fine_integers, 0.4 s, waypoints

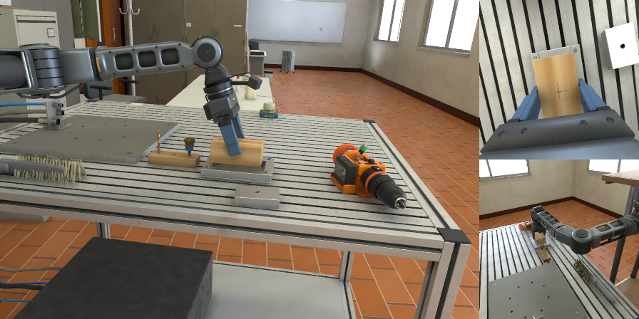R 768 -464 70, -3 -34 -94, -100 10 0, 70. Camera -102 -499 343, 94 3 -33, 5 -100 4
76821,-46430,6976,19257,-21237,3354,6974

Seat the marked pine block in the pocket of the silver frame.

76777,-46876,6206,19256,-21233,3358,5989
